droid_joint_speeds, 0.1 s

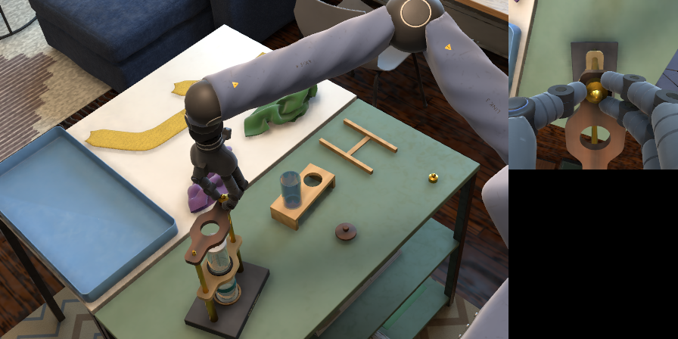R joints 120 -2 -113 80 -72 34 -37, 766 193 335, 0 0 -100, -88 -47 0, 14, tips 0 -19 176, 15 17 177, -15 18 178. Torso joints 677. Camera -234 614 1576, 60 -31 -73, -56 -82 -11

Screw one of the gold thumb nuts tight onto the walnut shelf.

[-0.04, -0.02, 0.07, -0.06, -0.15, -0.04, 0.58, 1.00, 0.000, 0.000, 0.000, 0.000, 0.000, 0.000, 0.000, 0.000, 0.000, 0.000]
